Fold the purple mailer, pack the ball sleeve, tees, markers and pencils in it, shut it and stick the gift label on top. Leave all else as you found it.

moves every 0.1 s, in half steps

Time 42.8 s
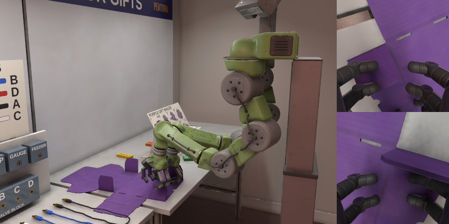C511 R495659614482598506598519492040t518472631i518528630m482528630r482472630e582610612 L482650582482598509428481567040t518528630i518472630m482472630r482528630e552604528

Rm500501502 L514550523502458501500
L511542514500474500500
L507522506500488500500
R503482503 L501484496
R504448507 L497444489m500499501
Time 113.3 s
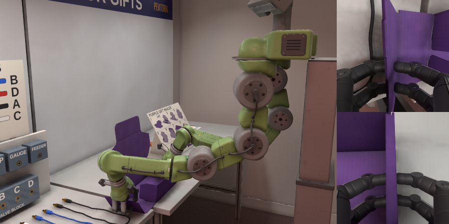C511 R488656625452585521539500592004t518490630i518510630m482510630r482489628e593611595 L459654541516588544538453580000t518507631i518491631m482493631r482509631e526597507

L505476506498500501500t500491493i500517489m500517489r500483489
L509460513494500505500i500516490
L510448522488500507500m500515490
L513440535476498518500
L514436550464498531500
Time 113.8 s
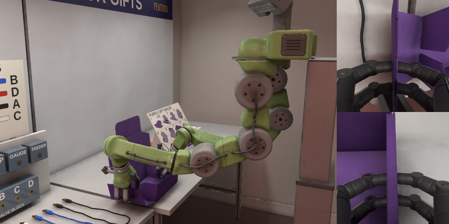C511 R488656626452585521539500592004t518490630i518510630m482510630r482489628e593611595 L461643545510593535539464585000t518507630i518493631m482494630r482509630e530595510

L519438564459496540500
L521444571459494540500
L526458574456492535500
L530468576456492529500
L532480576470494518500t501489491m500516492r500484491
